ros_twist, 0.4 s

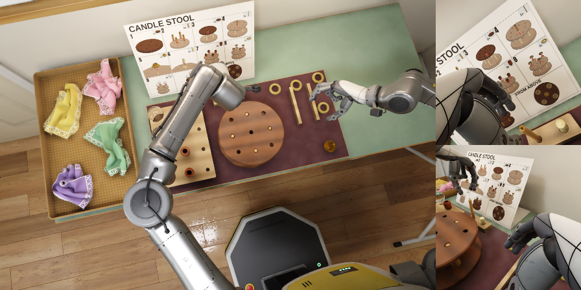R 596 -201 170, -16 52 -84, 96 27 -2, 69, tips 12 9 134, 25 94 135, 7 93 135, -11 44 71. L 771 92 173, -2 -2 -100, -100 0 2, 37, tips 14 -24 134, 25 -77 135, 7 -77 135, -11 -43 71. Base. Camera 423 217 1087, 17 -6 -98, -30 -95 0

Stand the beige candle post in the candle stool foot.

right_twist: {linear: {x: -0.012, y: -0.034, z: 0.040}, angular: {x: 0.07, y: -0.01, z: 0.12}}
right_gripper: {position: 0.069}
right_thumb: {thumb_x: 0.000, thumb_y: 0.000, thumb_z: 0.000}
right_index: {index_x: 0.000, index_y: 0.000, index_z: 0.000}
right_middle: {middle_x: 0.000, middle_y: 0.000, middle_z: 0.000}
right_ring: {ring_x: 0.000, ring_y: 0.000, ring_z: 0.000}
left_twist: {linear: {x: 0.009, y: -0.003, z: -0.085}, angular: {x: 0.02, y: -0.01, z: 0.00}}
left_gripper: {position: 0.037}
left_thumb: {thumb_x: 0.000, thumb_y: 0.000, thumb_z: 0.000}
left_index: {index_x: 0.000, index_y: 0.000, index_z: 0.000}
left_middle: {middle_x: 0.000, middle_y: 0.000, middle_z: 0.000}
left_ring: {ring_x: 0.000, ring_y: 0.000, ring_z: 0.000}
cmd_vel: {linear: {x: 0.000, y: 0.000}, angular: {z: 0.000}}
